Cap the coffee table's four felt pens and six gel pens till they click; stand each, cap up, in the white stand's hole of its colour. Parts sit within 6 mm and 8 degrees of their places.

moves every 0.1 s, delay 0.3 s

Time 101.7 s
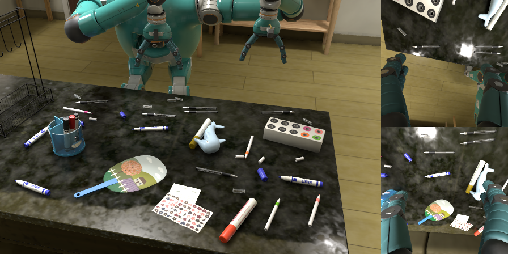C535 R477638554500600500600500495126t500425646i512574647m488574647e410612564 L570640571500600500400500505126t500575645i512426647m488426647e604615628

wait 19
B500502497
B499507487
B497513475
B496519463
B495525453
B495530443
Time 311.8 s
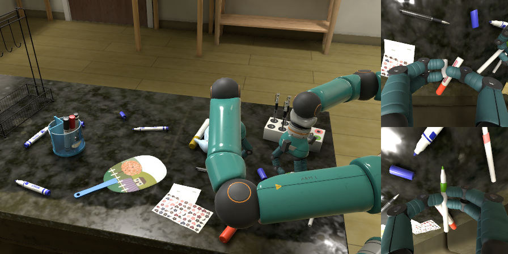C535 R575682466480597484545495411003t500490629i512510630m488510630e644639521 L540668463516598513599485492003t500511629i512492632m488490631e528632383

R521476544474539501500 L561493519504483484500
R521476543473537499500t500512491i500489493m500489493 L560494520503483484500
R520477540473534498500 L559494521502484483500
R519479537474531497500t500513490m500488493 L560494520501484482500
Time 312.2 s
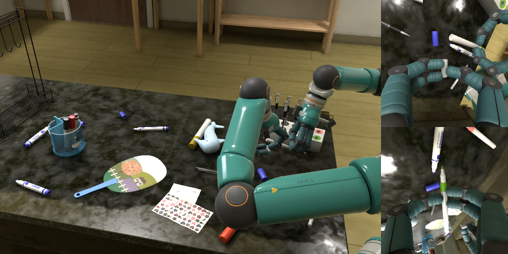C535 R583671484462587469489463408003t500490629i512510630m488510630e668646535 L567665471532591526592463515003t500511629i512492632m488490631e529639389

R519481531476526497500e542503508 L560494517501485482500
R516486520481519497500t500514490i500488493 L556494517501486482500
R513492508488512498500 L548494518500488484500
R508497500494506499500t500515489i500487492m500487492 L533496517500491488500
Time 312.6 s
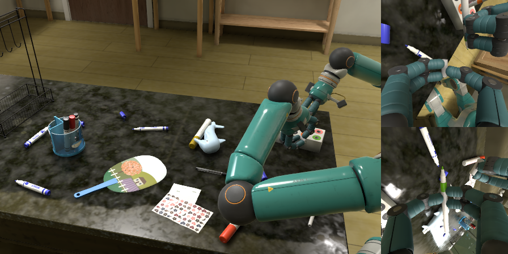C535 R592661500448575459451434442003t500490629i512510630m488510630e688649540 L593662479547581536574442534003t500511629i512492632m488490631e532648400

R504499497 L518497516500494492500
L505499512500497495500
R500500499 L498500508500499498500
hold
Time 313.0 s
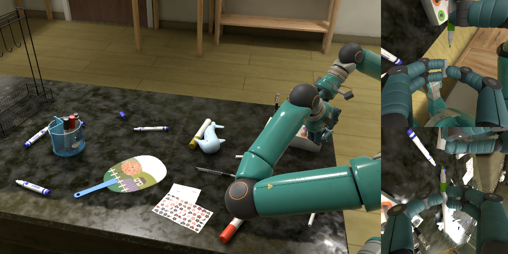C535 R595659501444571457444429457003t500490629i512510630m488510630e694650540 L609659487555572543557430543003t500511629i512492632m488490631e537654410

L498500501
hold
hold
hold
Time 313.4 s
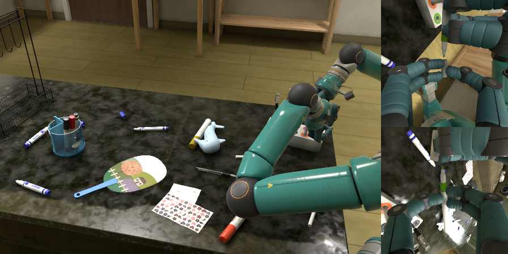C535 R596659501444571457444429456003t500490629i512510630m488510630e694650540 L608659489556571544555429544003t500511629i512492632m488490631e537655411

R501499500
R501498500
R502498499 Li500506499
R503499497
R504500496
R503500496
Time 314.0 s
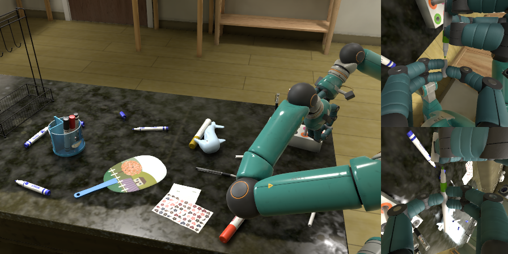C535 R596659501444571457444429456003t500490629i512510630m488510630e695649540 L608659489556571544555429544003t500511629i512492632m488490631e537655410

R503500495
R504501495
R504501495
R503500495
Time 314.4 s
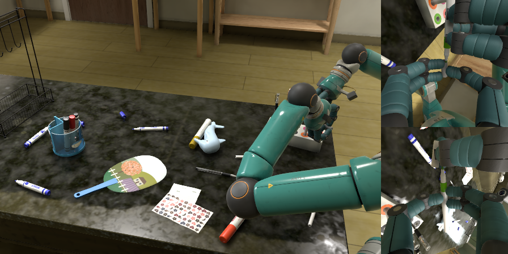C535 R597658499444571457444429456003t500490629i512510630m488510630e695650540 L608659489556571544555429544003t500511629i512492632m488490631e537655410

R503500496
R504500496
R504500496
R503500496
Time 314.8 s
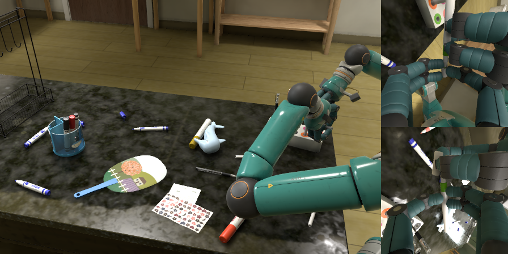C535 R599658497444571457444429456003t500490629i512510630m488510630e696650540 L608659489556571544555429544003t500511629i512492632m488490631e537655410

R504500495
hold
R501500500
R498500503
